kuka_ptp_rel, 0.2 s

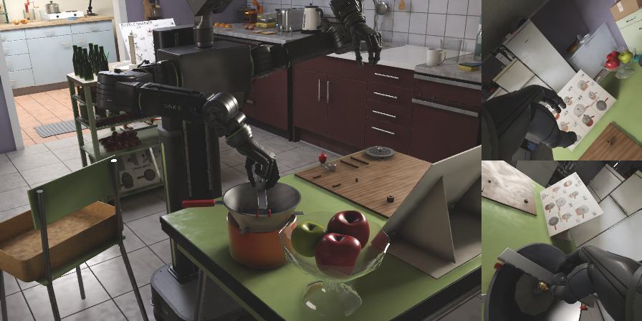R joints 102 44 -106 82 103 -50 -11, 619 -189 185, 0 -7 -100, 71 70 -5, 19, tips 12 23 104, 19 53 105, 5 55 104, -8 36 49, -18 35 44. L joints 115 67 -81 113 80 -73 39, 522 257 399, 25 -5 -97, -95 17 -26, 42, tips 12 -12 104, 20 -66 105, 5 -67 105, -8 -34 55, -18 -33 50. Torso joints 650. Camera 1502 -818 671, -78 51 -37, 56 83 -4

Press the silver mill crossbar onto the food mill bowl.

R: PTP_REL {A1 -0.68, A2 -0.36, A3 0.32, A4 -0.97, A5 0.81, A6 -0.54, A7 -1.28}
R: GRIP(3.5)
L: GRIP(41.9)
